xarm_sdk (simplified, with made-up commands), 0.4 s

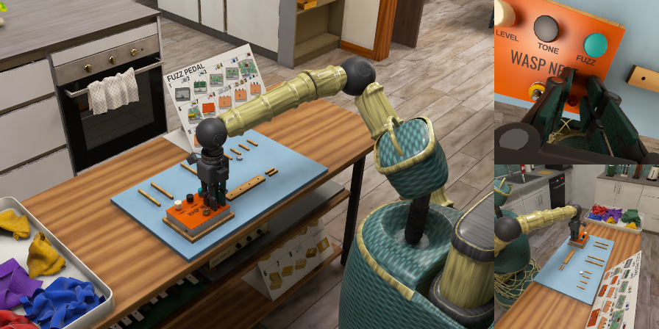R 581 202 79, 0 0 -100, 3 -100 0, 21. Base. Camera -419 999 1080, 60 -56 -57, -68 -73 0
arm.set_servo_cartesian([580.8, 202.2, 79.2, 179.9, 0.0, 1.9])
arm.set_gripper_position(159)
base.move(0.0, 0.0, 0.0)

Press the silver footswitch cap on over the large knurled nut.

arm.set_servo_cartesian([590.5, 187.0, 110.6, 179.9, 0.0, 9.4])
arm.set_gripper_position(280)
